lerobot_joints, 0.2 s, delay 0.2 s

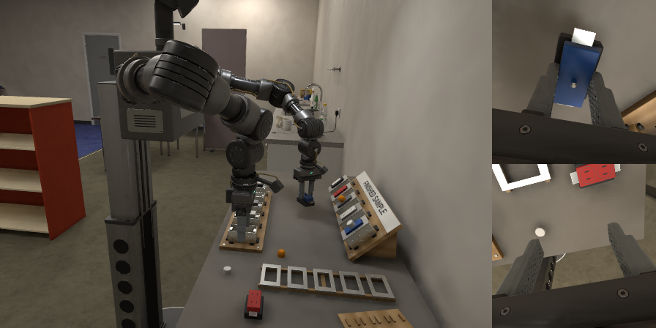R joints 102 56 -126 127 -65 -10 -24, 387 -363 207, 0 0 -100, 2 -100 0, 70. L joints 82 18 -118 74 -58 0 -90, 568 202 93, 1 0 -100, -85 -53 -1, 32. Torso joints 929. Base. Camera 500 -1132 619, -14 95 -29, 99 15 2
{"right_j1.pos": 101.6, "right_j2.pos": 55.6, "right_j3.pos": -125.6, "right_j4.pos": 126.9, "right_j5.pos": -64.8, "right_j6.pos": -9.8, "right_j7.pos": -24.2, "right_grip.pos": 64, "left_j1.pos": 82.2, "left_j2.pos": 18.2, "left_j3.pos": -118.3, "left_j4.pos": 74.4, "left_j5.pos": -58.2, "left_j6.pos": 0.2, "left_j7.pos": -89.7, "left_grip.pos": 29, "t1.pos": 928.7, "forward.pos": 0.0, "left.pos": 0.0, "turn_left.pos": 0.0}

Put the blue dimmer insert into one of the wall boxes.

{"right_j1.pos": 101.6, "right_j2.pos": 55.6, "right_j3.pos": -125.6, "right_j4.pos": 127.0, "right_j5.pos": -64.8, "right_j6.pos": -9.9, "right_j7.pos": -24.1, "right_grip.pos": 64, "left_j1.pos": 81.1, "left_j2.pos": 14.3, "left_j3.pos": -110.8, "left_j4.pos": 89.2, "left_j5.pos": -66.3, "left_j6.pos": -9.6, "left_j7.pos": -57.3, "left_grip.pos": 19, "t1.pos": 928.8, "forward.pos": 0.1, "left.pos": 0.0, "turn_left.pos": 0.0}
